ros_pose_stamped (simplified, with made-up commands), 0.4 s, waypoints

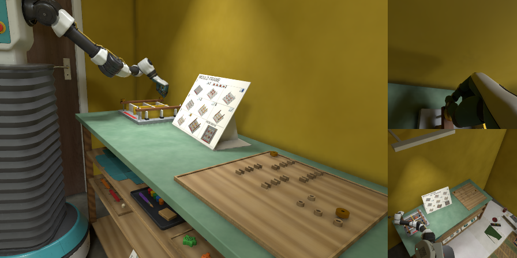R 392 -695 873, 1 0 -100, -2 -100 0, 0, tips 27 55 114, 17 54 122, 6 45 63, -10 43 56, -22 42 51. Base. Camera -1259 -631 1126, 95 -16 -27, -15 -99 5
pose: {position: {x: 0.3921, y: -0.6954, z: 0.8731}, orientation: {x: 1.000, y: -0.011, z: 0.005, w: 0.001}}
gripper: {position: 0.0000}
thumb: {thumb_x: 0.0269, thumb_y: 0.0548, thumb_z: 0.1135}
index: {index_x: 0.0173, index_y: 0.0539, index_z: 0.1224}
middle: {middle_x: 0.0064, middle_y: 0.0447, middle_z: 0.0629}
ring: {ring_x: -0.0097, ring_y: 0.0434, ring_z: 0.0555}
little: {little_x: -0.0218, little_y: 0.0416, little_z: 0.0508}
base: {forward: 0.0000, left: 0.0000, turn_left: 0.000}

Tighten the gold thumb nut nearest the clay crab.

pose: {position: {x: 0.3868, y: -0.6916, z: 0.8737}, orientation: {x: 1.000, y: -0.016, z: 0.000, w: 0.000}}
thumb: {thumb_x: 0.0199, thumb_y: 0.0640, thumb_z: 0.1109}
index: {index_x: 0.0227, index_y: 0.0252, index_z: 0.1073}
middle: {middle_x: 0.0064, middle_y: 0.0445, middle_z: 0.0634}
ring: {ring_x: -0.0099, ring_y: 0.0436, ring_z: 0.0553}
little: {little_x: -0.0215, little_y: 0.0416, little_z: 0.0508}
base: {forward: 0.0000, left: 0.0002, turn_left: 0.001}
